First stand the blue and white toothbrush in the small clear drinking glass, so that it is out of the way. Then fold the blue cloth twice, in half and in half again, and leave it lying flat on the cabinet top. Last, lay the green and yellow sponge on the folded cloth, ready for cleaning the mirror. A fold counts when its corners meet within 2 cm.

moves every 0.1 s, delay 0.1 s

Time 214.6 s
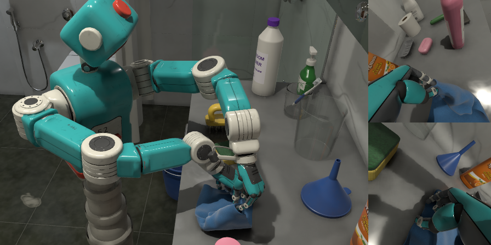C535 R528662407497599517598506482018t510511582i510549582m504529549r494527543l486526540e459623389 L528641374467594497437480575000t508474581i511464582m504470542r494472537l486472534e517605442

R501502501t500501500
R503502501
R505502501500500501500i499506501
R507502500i499508501
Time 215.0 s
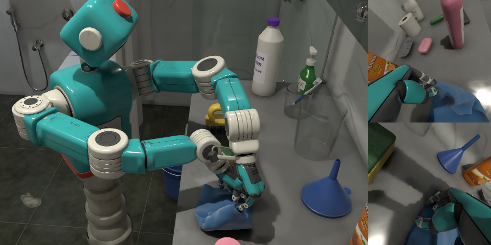C535 R530662407492598518597511479016t510511582i511545582m504529549r494527543l486526540e462622393 L528640374467594497437480575000t508474581i511464582m504470542r494472537l486472534e517605442

R507502500i499509501
R506502501i499510501
Ri499511501
Ri499512501
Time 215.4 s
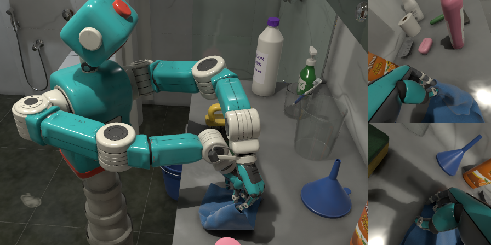C535 R534662407492598518597512479016t510512582i510546582m504529549r494527543l486526540e465623399 L528640374467594497437480575000t508474581i511464582m504470542r494472537l486472534e517605442

Ri499513501
Ri499513501
Ri499513501
Ri499513501
Ri499513500
hold
Rt500499500i499513499
R497504501499499497500
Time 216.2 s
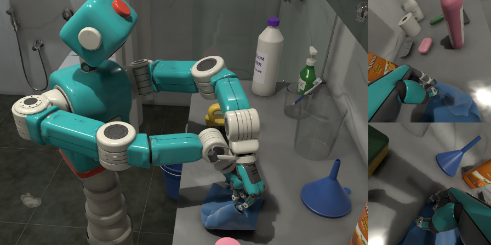C535 R534662407492598518597511479018t510512582i510550583m504529549r494527543l486526540e465623399 L528640374467594497437480575000t508474581i511464582m504470542r494472537l486472534e517605442

R495505501498499493500
R494506500498499491500i499509500
R495506501499498492500t500505499i500498500
Rt501510498i501488499m500500499r500500499l500500498
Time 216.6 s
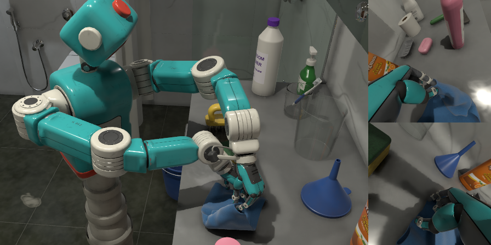C535 R533662407501599516598502481021t510512582i510556583m504529549r494527543l486526540e462623394 L528640374467594497437480575000t508474581i511464582m504470542r494472537l486472534e517605442

Rt501515497i502481497m500500498r500500498
hold
Rt499507499i500492499m500500498r500500498l500500498
Rt498500501i499499501m500500498
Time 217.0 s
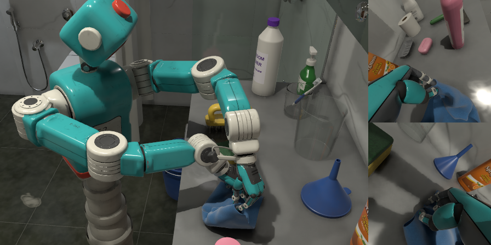C535 R533663407504599516598499482001t512524579i511541581m504529547r494527542l486526538e461624392 L528641374467594497437480575000t508474581i511464582m504470542r494472537l486472534e517605442

Rt498498502i499501501m500500498r500500498
Rt499497502i500502501m500500498l500501499
Rt499496502i500503501
Rm500500501r499500501
Rt498495502i499503501l500500501
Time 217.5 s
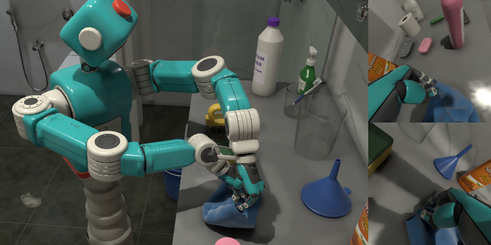C535 R533663407504599516598498482000t512526580i511541581m504528545r493527540l486527536e461624392 L528640374467594497437480575000t508474581i511464582m504470542r494472537l486472534e517605442

Ri499504501m500500502r500500502l500499502
R497503500t498494502m500500502
Rl500500501
Rt498490503i499507502r500500501l500500501
R497502500t498483503i499513502m500500501r500500501
Rt498478502i499517501m500500502r500500502l500500502
Rt498478501i500516500
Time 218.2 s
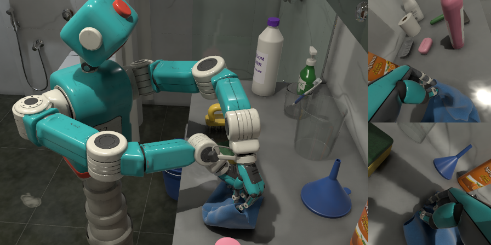C535 R533662407504599515598498482007t512521581i510547583m504528548r494527542l486526538e461623392 L528640374467594497437480575000t508474581i511464582m504470542r494472537l486472534e517605442

Rt498479500i500512499
Rt497480499i500507499
R497504501t497481499i500501500
Rt496484499i500498501
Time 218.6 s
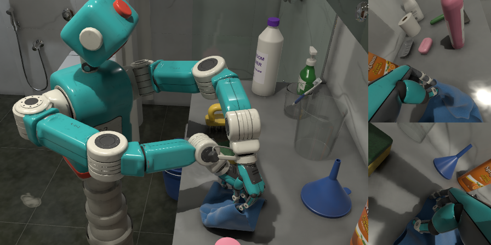C535 R533662407504599516598499482031t512504581i510562582m504528549r494527544l486526540e461623392 L528641374467594497437480575000t508474581i511464582m504470542r494472537l486472534e517605442

Rt496490499i500497501
R498502501t496490497i500504500 L498498501
R500497500499496499500t496494498i500505500 L498492503
R503492499499493499500t497497499i500506500 L498486505
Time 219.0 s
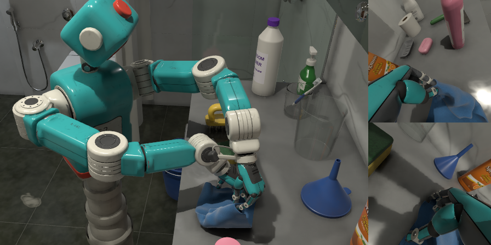C535 R533663407504599515598499482046t509489579i510562583m504528549r494527544l486526540e461623392 L528640374467594497437480575000t508474581i511464582m504470542r494472537l486472534e517605442

R505488499500492499500t500504502i500502500 L498484505
R504488500500493499500t502509503i500499500 L498485504
R500492500t502509503 L497491503
hold
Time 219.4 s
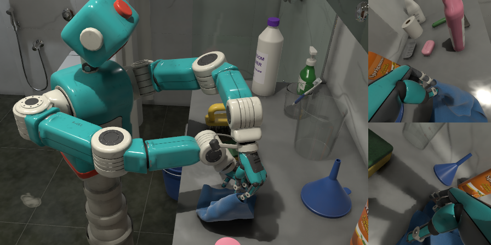C535 R536659406503599515600498493044t509492581i510565583m504528549r494527544l486526540e463623395 L529634376467594496437480575000t508474581i511464582m504470542r494472537l486472534e517602443

hold
Rt501501500
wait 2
R496499501500499500500
hold
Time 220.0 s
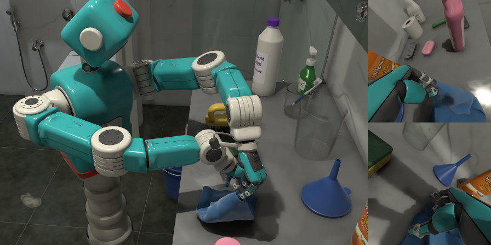C535 R536658406503599515600498493040t510497582i510565583m504528549r494527544l486526540e463622395 L528634376467594497437480575000t508474581i511464582m504470542r494472537l486472534e517602443

R496500501500500500500
hold
hold
hold
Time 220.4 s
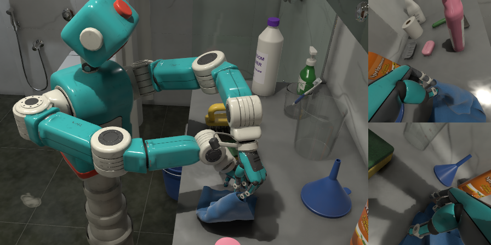C535 R535659406503599515600498494040t510497582i510565583m504528549r494527544l486526540e463622394 L528634376467594497437480575000t508474581i511464582m504470542r494472537l486472534e517602443

R497499500502502499500t500506500i500495500
R498499498505505499500
R499499497508508499500i500496500
R501500496510511498500t500504500i500496500
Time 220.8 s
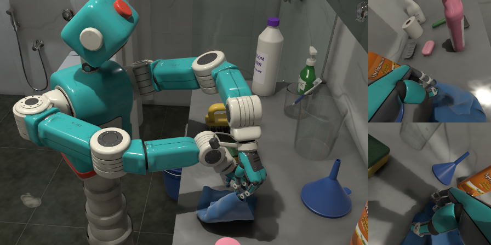C535 R536659405504598520599498489033t510502582i510560583m504528549r494527544l486526540e463623394 L528634376467594497437480575000t508474581i511464582m504470542r494472537l486472534e517602443

R501500495512512497500t500503500i500496500l501500499
R500501495512512497500t500509500i501490500m500500499r500500499
R499500495511511498500t500503500i500498500m499500500r499500500
R499500495509509498500t500499500i500501500r500500501
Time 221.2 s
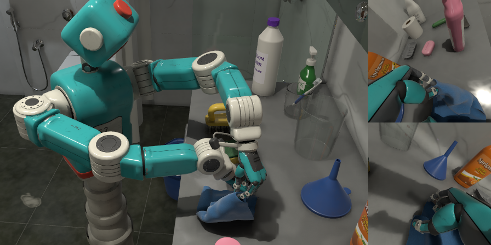C535 R537659404512593535596498472023t510508582i510553583m504528549r494527543l486526539e462625393 L528634376467594497437480575000t508474581i511464582m504470542r494472537l486472534e517602443

R498500497507507498500t500497500m500500501r500500501
R498500499505505499500
hold
hold
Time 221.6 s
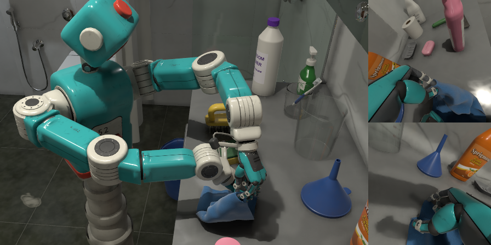C535 R538659402517589542593500463026t510506582i510555583m504528549r494527544l486526539e461626392 L528634376467594497437480575000t508474581i511464582m504470542r494472537l486472534e517602443

hold
R496504500500499500500
R496509499500498500500
R496509500
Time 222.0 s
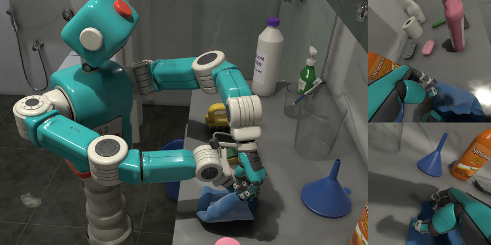C535 R538661402516589542593500463026t510506582i510555583m504528549r494527544l486526539e461626392 L528634376467594497437480575000t508474581i511464582m504470542r494472537l486472534e517602443

R496507502
hold
R497502502t499500500
hold
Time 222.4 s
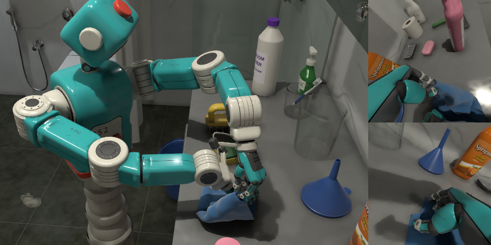C535 R538663402516589542593500464026t512506582i510556583m504528549r494527544l486526539e461628393 L528634376467594497437480575000t508474581i511464582m504470542r494472537l486472534e517602443

Rt498500500
Rt497500500
Ri499500500
hold
Rt498501500i500499500
R498501501500503499500t499510499i501491499m500500499r500500499
R498501501500506499500t500518497i502482497m500500498r500500498l500500498
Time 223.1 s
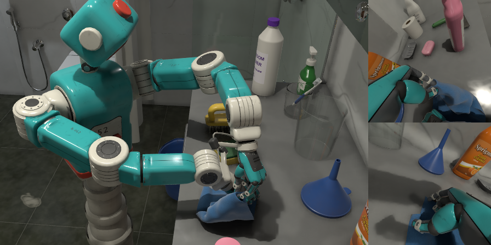C535 R538663402516589542593500464026t511506582i510556583m504528549r494527544l486526539e462628393 L528634376467594497437480575000t508474581i511464582m504470542r494472537l486472534e517602443

R499501501500505500500t500524495i502478495
R499501501499504500500t500520495i502483495m500500498r500500498 L498499501
R499500501499504500500t499509498i500493498m500500498r500500498l500500498
R498499501500504500500t499503500i499498500l500500499
